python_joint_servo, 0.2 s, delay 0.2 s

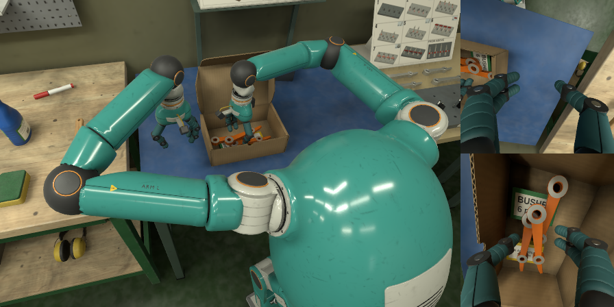R joints 117 27 -72 98 94 -92 90, 405 83 906, 0 0 -100, 100 9 0, 56, tips 0 -37 146, 12 36 147, -12 36 147. L joints 90 95 -40 128 109 -99 -32, 389 291 992, 5 0 -100, 1 100 0, 56, tips 0 37 145, 12 -36 147, -12 -37 147. Torso joints 398. Base. Camera -157 410 1608, 55 -29 -78, -44 -90 3
right.servo_j([2.043, 0.479, -1.261, 1.703, 1.646, -1.605, 1.579])
right.gripper.move(0.056)
right.move_thumb(0.000, -0.037, 0.146)
right.move_index(0.012, 0.036, 0.147)
right.move_middle(-0.012, 0.036, 0.147)
left.servo_j([1.568, 1.662, -0.702, 2.226, 1.897, -1.725, -0.550])
left.gripper.move(0.056)
left.move_thumb(0.000, 0.037, 0.145)
left.move_index(0.012, -0.036, 0.147)
left.move_middle(-0.012, -0.037, 0.147)
torso.move(0.398)
base.move(0.000, 0.000, 0.000)

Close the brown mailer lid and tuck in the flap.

right.servo_j([2.075, 0.487, -1.229, 1.709, 1.684, -1.636, 1.589])
right.gripper.move(0.057)
right.move_thumb(0.000, -0.038, 0.146)
right.move_middle(-0.012, 0.037, 0.147)
left.servo_j([1.568, 1.663, -0.701, 2.227, 1.898, -1.724, -0.550])
left.gripper.move(0.057)
